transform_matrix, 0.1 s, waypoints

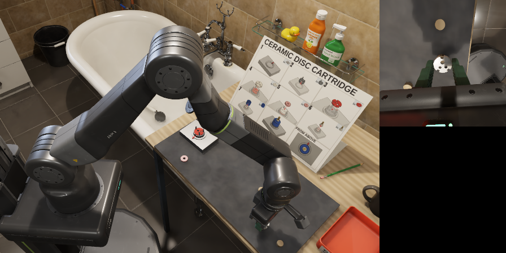R 614 -49 56, 0 0 -100, -67 -74 0, 33. Base. Camera 428 -449 903, -4 66 -75, 100 7 0
matrix: 0.740 -0.673 -0.004 0.614 -0.673 -0.740 0.002 -0.049 -0.004 0.001 -1.000 0.056; gripper: 0.033
base: 0.000 0.000 0.000

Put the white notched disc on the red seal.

matrix: 0.835 -0.550 -0.005 0.608 -0.550 -0.835 0.001 -0.041 -0.005 0.002 -1.000 0.078; gripper: 0.029
base: 0.001 -0.001 0.000
